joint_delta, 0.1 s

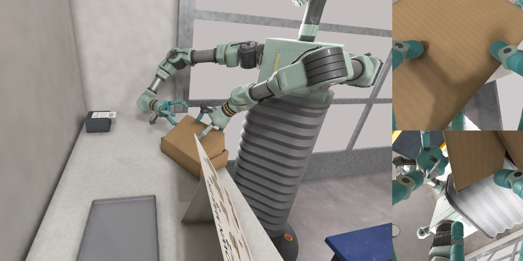R joints 58 79 -115 69 -37 123 -116, 279 -420 152, 4 100 -1, -95 3 -31, 87, tips 0 -51 146, 46 26 146, -44 25 146. L joints 98 -12 -120 106 -141 32 35, 322 -261 139, 2 -64 -77, -28 -75 61, 82, tips 0 49 146, 44 -26 147, -42 -22 147. Torso joints 463. Base. Camera 1044 153 549, -76 -47 -44, -56 83 8

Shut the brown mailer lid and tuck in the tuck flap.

R501501500500501498502499t500500500i498499500m500500500 L472503505517419552512485t500501500i492501499m503498499 B500500500
